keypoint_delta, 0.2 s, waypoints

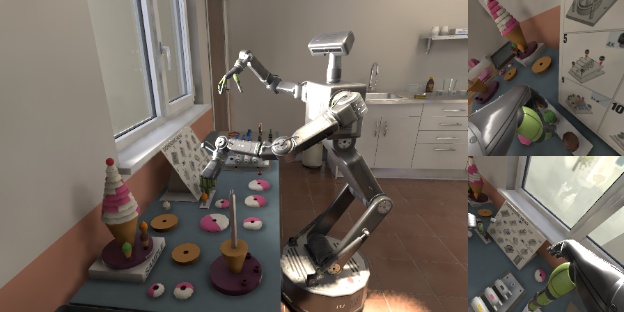R -23 207 1625, 3 98 -18, -98 -1 -21, 96, tips 15 -12 123, 21 106 124, 4 106 125, -13 107 122, -28 104 102. L -148 590 1155, -11 99 6, 50 0 87, 24, tips 15 -20 124, 15 -74 125, 7 -44 74, -10 -40 66, -21 -39 60. Base. Camera 648, -1 35 94, 100 4 0

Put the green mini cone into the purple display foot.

R500500500t500500500i500500500m500500500r500500500l500500500 L500500500498499496502499503t500497500i500502500m500500499r500500500l500500500 B500500500
